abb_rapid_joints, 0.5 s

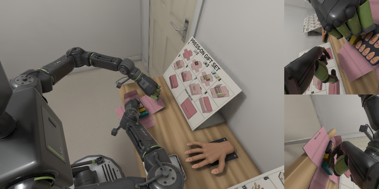R joints 89 18 -111 108 29 -33 24, 449 105 819, 57 12 -81, -7 99 10, 0, tips 17 41 104, 20 51 105, 7 45 63, -10 43 56, -22 42 51. L joints 70 48 -73 101 75 -41 -53, 573 126 877, 66 0 -75, 0 100 -1, 27, tips 16 -18 107, 16 -75 108, 7 -44 69, -10 -41 60, -22 -40 54. Torso joints 330. Base. Camera 265 -346 1548, 27 58 -77, 90 -44 -2
T_ROB_R: MoveAbsJ [89.4,17.5,-110.8,108.3,29.5,-33.4,23.8], vmax, fine, tool0;
T_ROB_R: g_MoveTo 0.0;
T_ROB_R: Set_thumb [16.9,40.9,103.8];
T_ROB_R: Set_index [19.7,51.1,105.1];
T_ROB_R: Set_middle [6.6,44.9,62.8];
T_ROB_R: Set_ring [-10.4,43.4,56.0];
T_ROB_R: Set_little [-21.8,41.6,51.1];
T_ROB_L: MoveAbsJ [69.9,48.1,-72.9,100.9,75.3,-41.0,-52.9], vmax, fine, tool0;
T_ROB_L: g_MoveTo 26.6;
T_ROB_L: Set_thumb [16.0,-18.2,106.9];
T_ROB_L: Set_index [16.1,-75.3,108.2];
T_ROB_L: Set_middle [6.6,-44.2,68.8];
T_ROB_L: Set_ring [-10.3,-41.3,60.1];
T_ROB_L: Set_little [-21.8,-39.9,54.3];
Set_torso [330.4];
Set_base [0.0,0.0,0.0];

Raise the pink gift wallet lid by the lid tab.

T_ROB_R: MoveAbsJ [87.8,17.4,-111.3,107.6,28.1,-33.5,23.9], vmax, fine, tool0;
T_ROB_R: Set_thumb [21.2,60.7,90.2];
T_ROB_R: Set_index [23.5,32.9,92.5];
T_ROB_R: Set_middle [6.6,44.7,62.5];
T_ROB_R: Set_ring [-10.6,43.7,55.9];
T_ROB_R: Set_little [-21.4,41.6,51.1];
T_ROB_L: MoveAbsJ [70.4,45.1,-71.2,95.1,78.6,-44.0,-43.4], vmax, fine, tool0;
T_ROB_L: Set_index [15.9,-74.7,108.2];
T_ROB_L: Set_middle [6.6,-43.9,73.1];
T_ROB_L: Set_ring [-10.3,-40.4,65.1];
T_ROB_L: Set_little [-20.9,-38.8,59.4];
Set_base [0.2,0.1,0.0];
